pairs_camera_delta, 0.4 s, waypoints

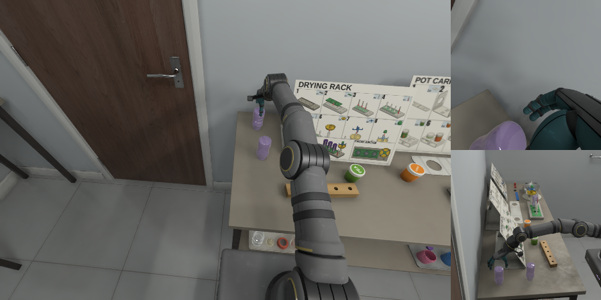R 146 -183 882, 0 61 79, -3 -79 61, 70, tips 13 -2 105, 18 81 105, 3 81 105. Base. Head 5 50. Camera 679, 0 -64 -77

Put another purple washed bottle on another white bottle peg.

position x=+0 y=+19 z=+21 rotation rx=-2.1 ry=+0.0 rz=+0.0 thumb thumb_x=+0 thumb_y=+0 thumb_z=+0 index index_x=+0 index_y=+0 index_z=+0 middle middle_x=+1 middle_y=+0 middle_z=+0 | base forward=+0 left=+0 turn_left=+0.0 | head pan=+0.0 tilt=+0.1
